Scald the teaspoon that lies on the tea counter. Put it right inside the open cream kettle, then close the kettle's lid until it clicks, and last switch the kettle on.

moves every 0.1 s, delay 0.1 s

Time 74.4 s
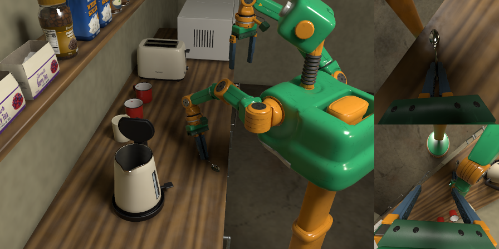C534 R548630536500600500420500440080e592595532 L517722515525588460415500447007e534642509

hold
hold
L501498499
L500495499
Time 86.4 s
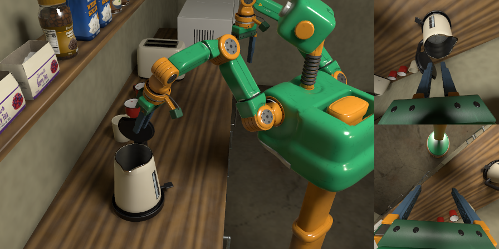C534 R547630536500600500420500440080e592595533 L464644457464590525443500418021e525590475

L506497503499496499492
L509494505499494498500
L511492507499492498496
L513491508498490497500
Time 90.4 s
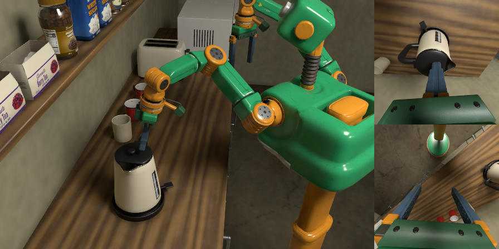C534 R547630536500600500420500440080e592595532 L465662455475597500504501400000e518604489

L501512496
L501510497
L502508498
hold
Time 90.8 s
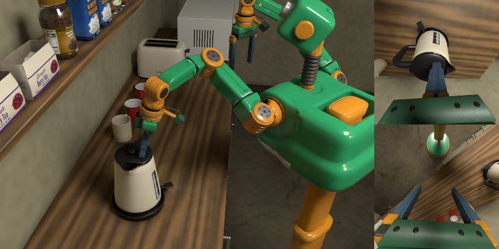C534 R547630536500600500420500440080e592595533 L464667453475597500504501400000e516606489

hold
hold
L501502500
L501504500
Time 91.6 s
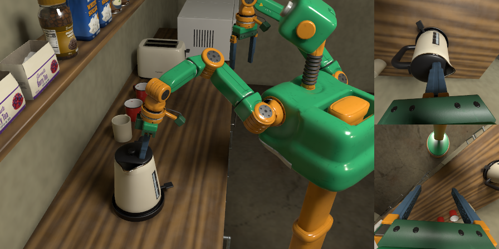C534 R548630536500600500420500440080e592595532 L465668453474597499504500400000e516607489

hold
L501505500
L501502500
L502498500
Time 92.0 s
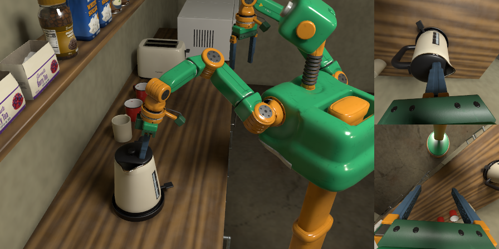C534 R548630536500600500420500440080e592595532 L465668453475597499504500400000e516607489

L504493500e504494499
L506488501
L509485501
L511487502500498500500
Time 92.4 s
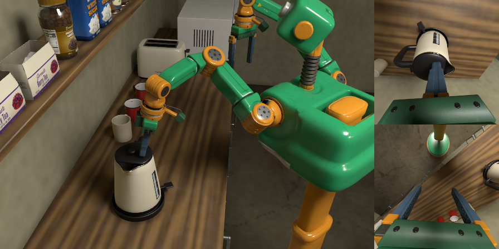C534 R547630536500600500420500440080e592595532 L466665454475597499504500400000e518605489

L512490504500497499500
L511494504
L510495504500498499500
L509497503500498499500
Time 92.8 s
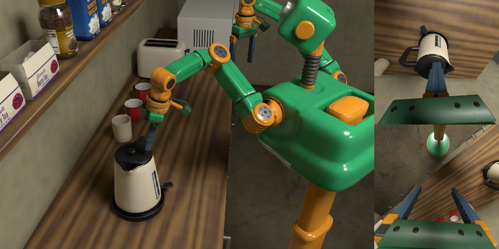C534 R548630536500600500420500440080e592595532 L470661455476597499507500400000e521603491

L508498502500498499500
hold
L503499500
hold
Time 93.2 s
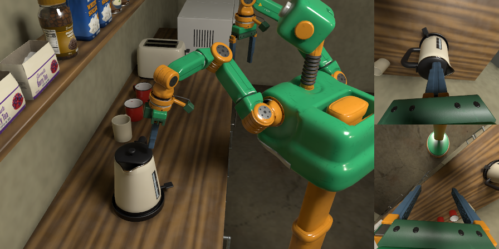C534 R548630536500600500420500440080e592595532 L472660456477597498509500400000e523603492

hold
L506501504500498499500
L512502508500496499500
L519504512501495498500
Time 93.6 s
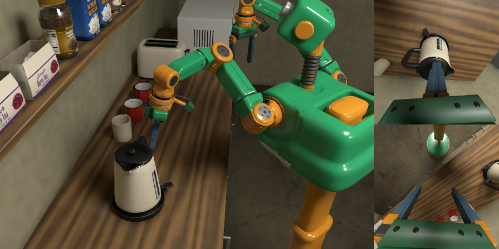C534 R547630536500600500420500440080e592595532 L473660457478598497511500401000e523604493

L522507514501494497500
L523512515501492497500
L521516515501492497500
L516522512501493497500e510512512
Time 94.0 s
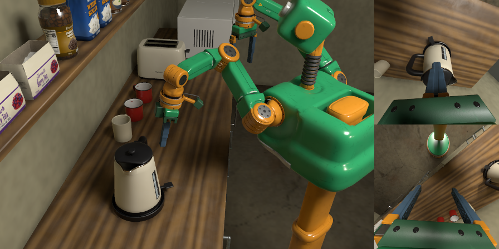C534 R548630536500600500420500440080e592595532 L481664463481598496521500402000e529607499

L511528510501494498500
L508534508501495498500
L506538507500496498500
L504539506500497499500
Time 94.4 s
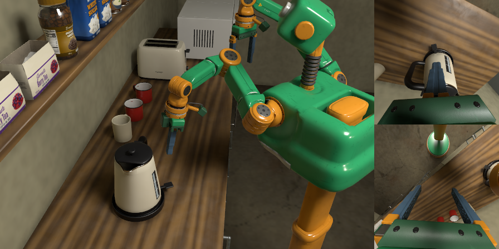C534 R548630536500600500420500440080e592595532 L485677467484599495529500404000e532613504

L502538505501498500500
L501536503e494517503
L500535501500499500500
L500533500500499501500
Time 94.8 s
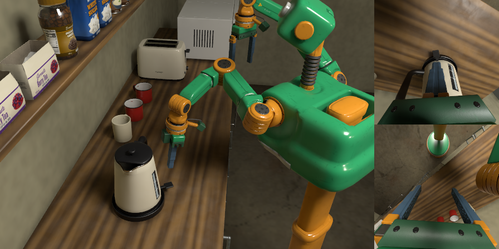C534 R548630536500600500420500440080e592595532 L485693469485599495531500405000e530622506

L499531500501499501500
L499527500
L499522500
L500516499
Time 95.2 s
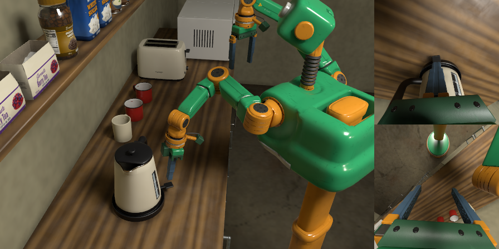C534 R547630536500600500420500440080e592595532 L484706469485599495533500406000e527630506

L500511499
L501505499
hold
hold
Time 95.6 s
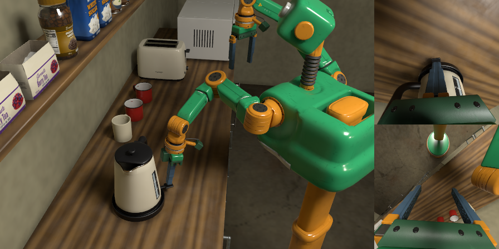C534 R547630536500600500420500440080e592595532 L483710469485599495533501406000e525633506

L501503500
L500507501
L501508501
L501507500
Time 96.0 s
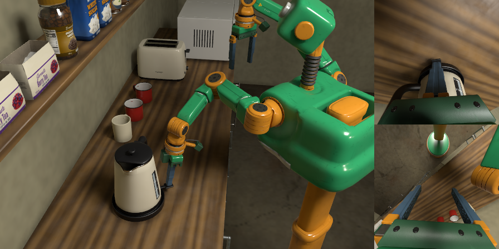C534 R548630536500600500420500440080e592595532 L483712469485599495533501405000e525634506

L501507500
L502506500
L502503500
hold
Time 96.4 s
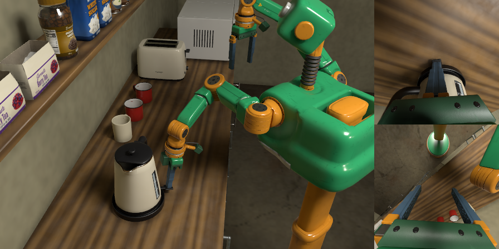C534 R548630536500600500420500440080e592595532 L483715469484599495533501406000e525636506

hold
L501503500
L501504500
hold
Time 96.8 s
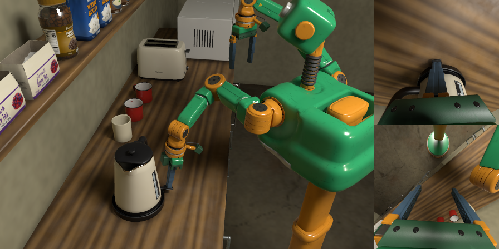C534 R548630536500600500420500440080e592596532 L483715469484599495533501406000e525636506

hold
L501504500500500499500
hold
hold
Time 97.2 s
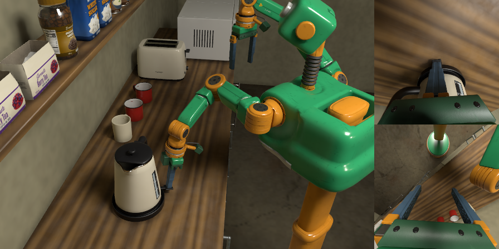C534 R548630536500600500420500440080e591596532 L483715469484599495533501406000e525636506

L502501500
L502497500
L503490500
L504484500500500500514
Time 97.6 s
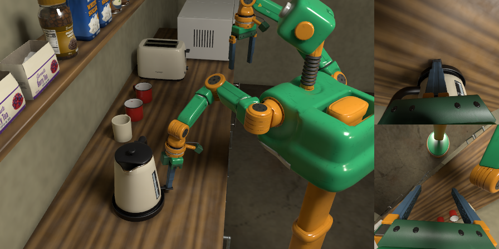C534 R547630536500600500420500440080e591596532 L483714469484599495533500406000e525636506

L506480501500500500506
L506479501500500499506
L505482501
L504485501501501499500
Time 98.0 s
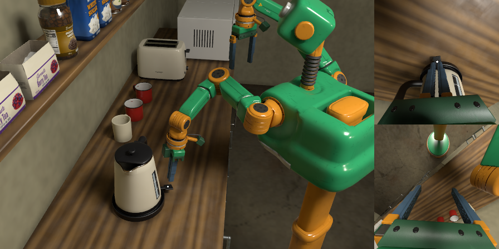C534 R548630536500600500420500440080e592595532 L485706470485599495533500405006e528631507

L504489501
L503492501500501499500
L503496500
L502498500
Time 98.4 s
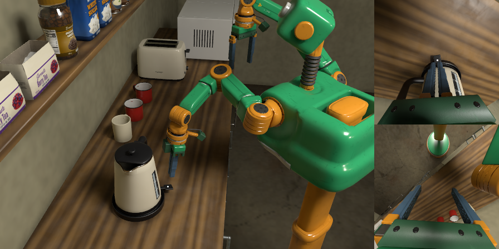C534 R547630536500600500420500440080e592596532 L486702470486599496531500405006e529628507

hold
hold
L502494500500501500505
L503488500501502499513
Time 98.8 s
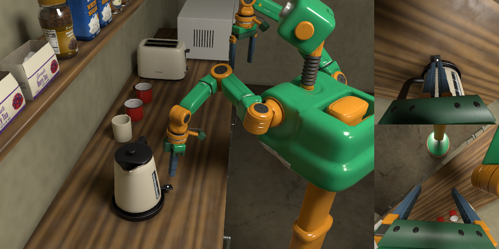C534 R548630536500600500420500440080e592595532 L486701470486599496531500405006e529627507

L504481501501503498500
L505476502501504497511
L505469504501505497500e504479497
L505464504501506496512
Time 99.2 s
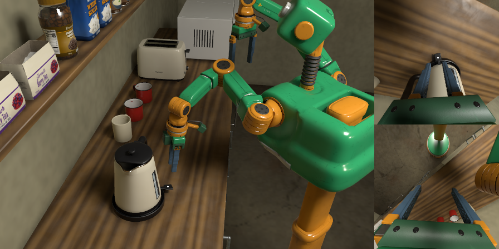C534 R547630536500600500420500440080e592596532 L487693471489599498526501404030e530623506

L506460504500507496500
L506460504500507496511
L506460504501507496500
L506460504501507495510
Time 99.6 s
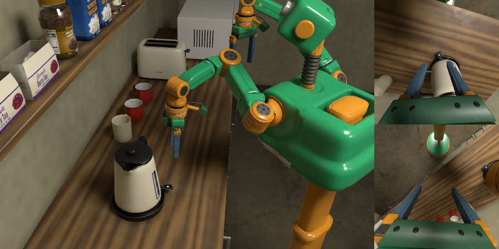C534 R548630536500600500420500440080e592595533 L489676473494600499517500401053e533613505

L506461504500508495500
L506461504500508496509e504482490
L506463504500508496500
L505466504501507497506
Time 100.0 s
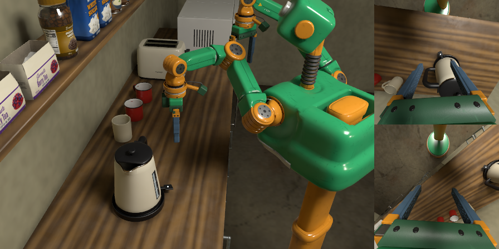C534 R547630536500600500420500440080e592595533 L491659475500600500506500400072e534606501

L505471503501506497500
L504476503500505498500
L504481503500504498500
L503487502500503499500
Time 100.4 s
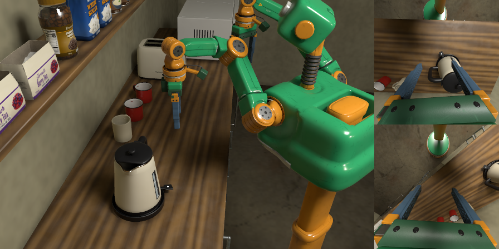C534 R548630536500600500420500440080e592595533 L492648476503600500498500400078e535601498

L502493501500502499500
hold
L502500500
hold
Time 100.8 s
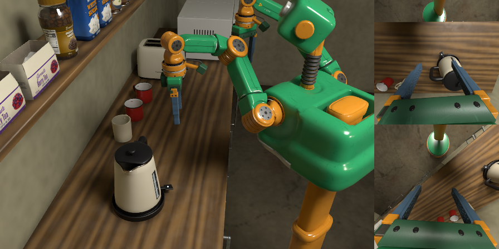C534 R548630536500600500420500440080e592595533 L492645477505600500495500400078e534600496

hold
hold
hold
hold
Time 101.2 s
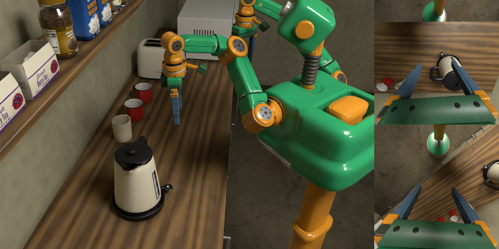C534 R548630536500600500420500440080e592595533 L492645477505600500495500400078e534600496

hold
hold
hold
hold
